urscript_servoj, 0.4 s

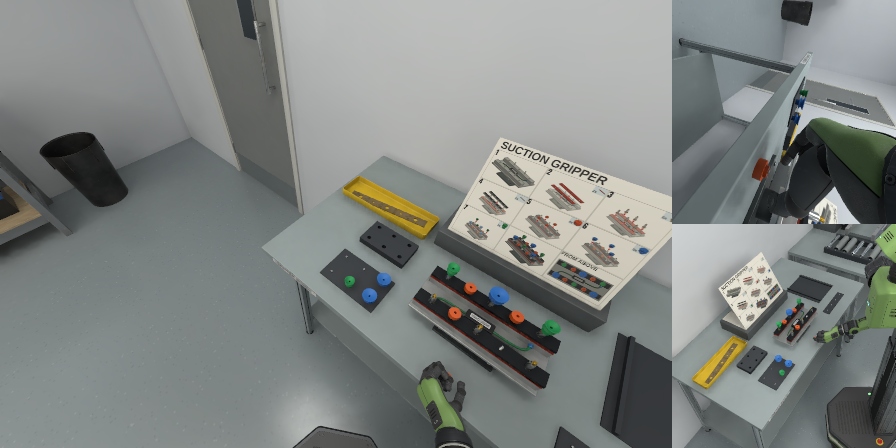R joints -40 5 109 3 -72, 333 -217 889, 74 -56 -38, 60 80 -1, 26, tips 15 18 124, 15 75 126, 6 44 74, -10 40 66. Torso joints 844. Base. Camera 128 13 1598, 66 11 -74, 17 -99 0
servoj([-0.6907, 0.0901, 1.8952, 0.0528, -1.2577])
rq_move(186)
set_thumb([0.015, 0.018, 0.124])
set_index([0.015, 0.075, 0.126])
set_middle([0.006, 0.044, 0.074])
set_ring([-0.010, 0.040, 0.066])
set_torso([0.844])
set_base([0.000, 0.000, 0.0000])

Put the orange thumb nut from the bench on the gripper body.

servoj([-0.6756, 0.0864, 1.8490, 0.0834, -1.2603])
rq_move(185)
set_middle([0.006, 0.044, 0.073])
set_base([0.000, 0.000, 0.0001])
